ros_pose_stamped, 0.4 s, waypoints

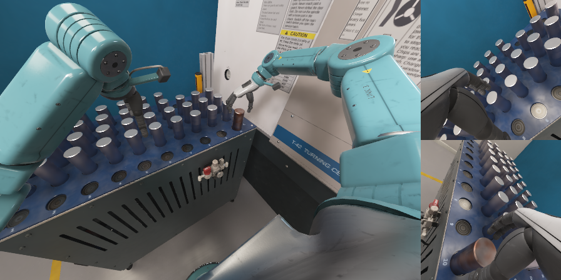R 546 -457 1052, 1 -2 -100, 54 84 -1, 71, tips 15 4 125, 24 89 126, 6 90 125. L 505 -39 1171, 0 0 -100, -100 0 0, 96, tips 15 12 123, 21 -106 124, 4 -106 125. Camera 125 -43 1407, 62 -37 -69, -52 -86 0
right_pose: {position: {x: 0.5457, y: -0.4568, z: 1.0523}, orientation: {x: 0.281, y: 0.960, z: -0.007, w: 0.009}}
right_gripper: {position: 0.0708}
right_thumb: {thumb_x: 0.0154, thumb_y: 0.0038, thumb_z: 0.1246}
right_index: {index_x: 0.0235, index_y: 0.0894, index_z: 0.1256}
right_middle: {middle_x: 0.0062, middle_y: 0.0897, middle_z: 0.1251}
left_pose: {position: {x: 0.5049, y: -0.0387, z: 1.1709}, orientation: {x: 0.707, y: -0.707, z: 0.000, w: 0.000}}
left_gripper: {position: 0.0960}
left_thumb: {thumb_x: 0.0151, thumb_y: 0.0119, thumb_z: 0.1231}
left_index: {index_x: 0.0212, index_y: -0.1056, index_z: 0.1243}
left_middle: {middle_x: 0.0041, middle_y: -0.1062, middle_z: 0.1253}

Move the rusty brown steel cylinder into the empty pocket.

right_pose: {position: {x: 0.5454, y: -0.4579, z: 1.1145}, orientation: {x: 0.279, y: 0.960, z: -0.012, w: 0.005}}
right_thumb: {thumb_x: 0.0154, thumb_y: 0.0033, thumb_z: 0.1237}
right_index: {index_x: 0.0235, index_y: 0.0899, index_z: 0.1248}
right_middle: {middle_x: 0.0063, middle_y: 0.0898, middle_z: 0.1250}
left_pose: {position: {x: 0.5053, y: -0.0388, z: 1.1708}, orientation: {x: 0.707, y: -0.707, z: 0.000, w: 0.000}}
